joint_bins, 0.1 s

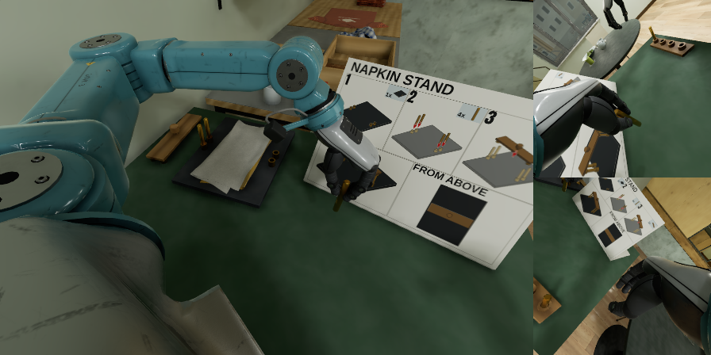R joints 52 46 -16 124 70 -97 8, 475 -228 167, 0 0 -100, 76 65 1, 30, tips 15 25 124, 21 69 126, 4 70 125. L joints 95 71 -79 125 95 -58 -7, 442 212 142, 0 -1 -100, -51 86 0, 2, tips 15 -38 124, 21 -57 126, 4 -52 125. Torso joints 224. Base. Head 52 46. Camera 154 63 479, 43 55 -72, 78 -62 0

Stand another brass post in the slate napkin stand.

128 128 128 128 128 128 128 79 128 128 128 128 128 128 128 128 128 124 137 130 120 135 129 116 0 128 128 128 128 128 128 128 128 128 128 128 128 128 128 128
